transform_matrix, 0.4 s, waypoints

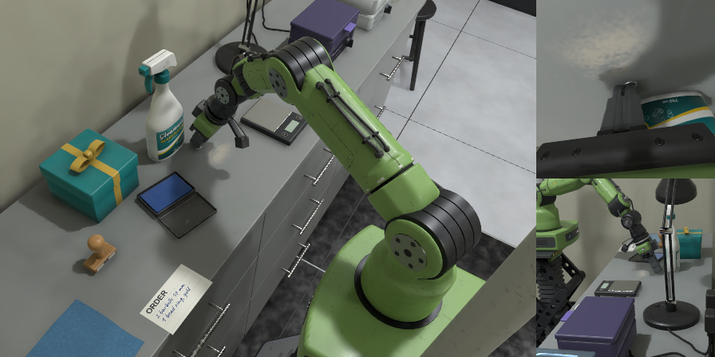R 575 -198 17, 42 -1 -91, 1 100 0, 3. Camera 78 499 855, 26 -61 -75, -86 -50 11
matrix: -0.908 0.013 0.419 0.575 0.012 1.000 -0.005 -0.198 -0.419 0.000 -0.908 0.017; gripper: 0.003

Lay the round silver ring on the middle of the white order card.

matrix: -0.906 0.006 0.424 0.451 0.005 1.000 -0.004 -0.126 -0.424 -0.001 -0.906 0.033; gripper: 0.000
